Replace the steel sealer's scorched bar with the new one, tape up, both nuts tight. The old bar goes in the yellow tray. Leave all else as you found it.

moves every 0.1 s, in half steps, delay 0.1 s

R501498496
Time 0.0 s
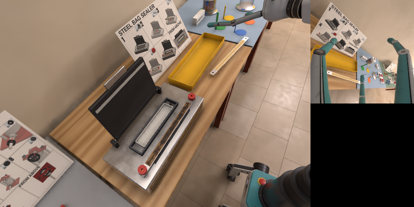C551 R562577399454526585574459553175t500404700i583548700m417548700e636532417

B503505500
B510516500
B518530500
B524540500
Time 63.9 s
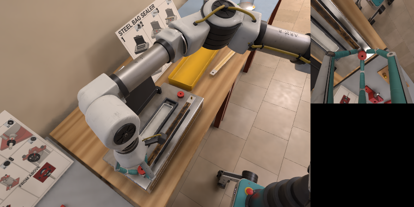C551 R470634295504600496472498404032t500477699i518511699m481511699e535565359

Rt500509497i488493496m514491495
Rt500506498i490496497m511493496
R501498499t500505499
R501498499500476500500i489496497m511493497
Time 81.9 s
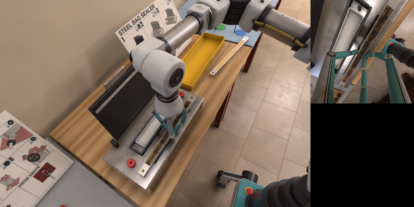C551 R497636324504600503586498448015t500480699i504510695m497510695e557571396

hold
hold
R501482496
R501474496
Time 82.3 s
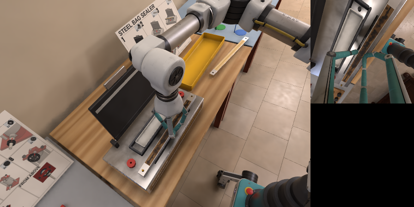C551 R497636324504600503586498448015t500480699i504510695m497510695e557571396

R501472496
hold
R501488496
hold
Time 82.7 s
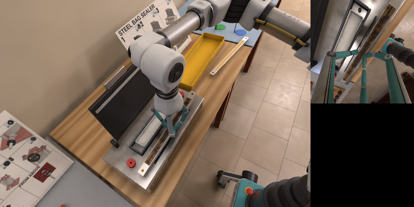C551 R497633324504600503586498449015t500480698i504510695m497510695e557570395

hold
R500498494
R499498493
R500500494
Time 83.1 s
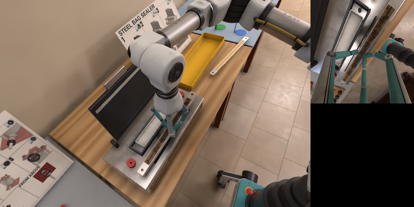C551 R497633324504600503586498448015t500480698i504510695m497510695e557569395

R501500499
R503502500
R504500501
R503498500
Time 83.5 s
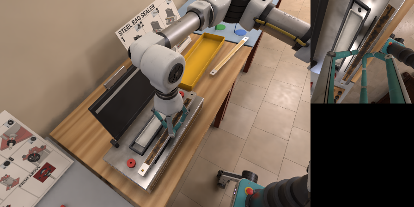C551 R497633324504600503586498448015t500480698i504511695m497510695e557570395

R500496497
R499494496
R499492493
R500492494
R503490497
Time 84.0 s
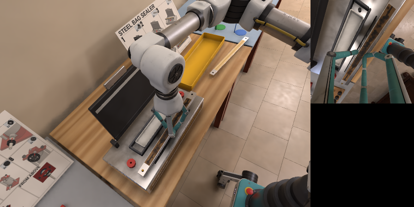C551 R497633324504600503586498448015t500480698i504511695m497510695e557570395

R503490500
R504490501
R503490500
R501490496
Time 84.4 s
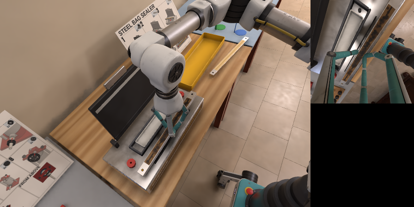C551 R497633324504600503586498448015t500480698i504511695m497510695e557570395

R499490493
R499490493
R500490494
R503490497
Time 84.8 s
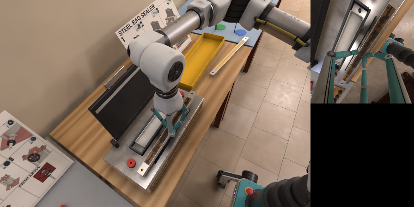C551 R497632324504600503586498448015t500480698i504511695m497510695e557569395

R503490500
R504492501
R503492500
R501492496
